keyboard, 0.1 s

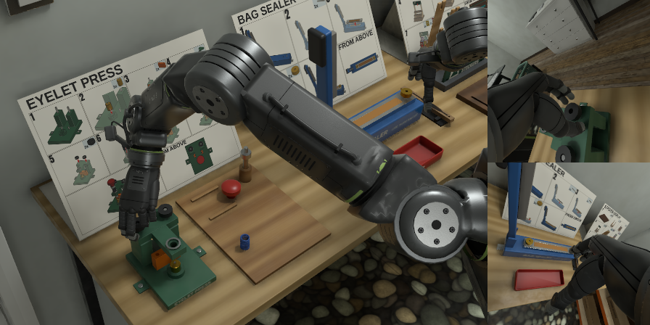R 339 660 910, 0 100 0, -5 0 100, 81, tips 13 -10 103, 18 89 104, 3 89 105, -11 90 102, -24 88 86. L -185 827 723, 0 100 0, 19 0 98, 40, tips 13 -13 105, 20 -65 106, 5 -65 105, -8 -34 55, -18 -33 50. Base. Camera 939, 1 68 73, 100 -1 0

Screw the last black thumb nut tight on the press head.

L> x1
